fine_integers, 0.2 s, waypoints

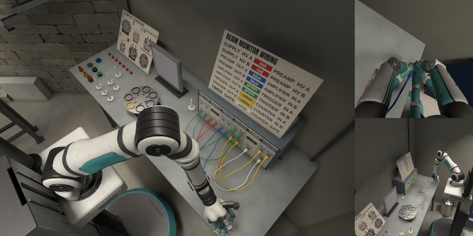R 366 -437 67, -6 -71 -70, -93 30 -22, 8, tips 0 -11 143, 9 -4 142, 5 8 142, -5 15 144, -13 -8 144. Base. Camera 186 -435 1064, 34 46 -82, 74 -67 -7
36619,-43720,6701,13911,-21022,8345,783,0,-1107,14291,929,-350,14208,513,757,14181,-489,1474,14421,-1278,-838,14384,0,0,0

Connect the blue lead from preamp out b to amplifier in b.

39582,-41803,8886,15159,-20612,8778,0,0,-729,14053,322,-89,13846,208,236,13834,-251,295,13846,-476,-63,13838,-2,1,0
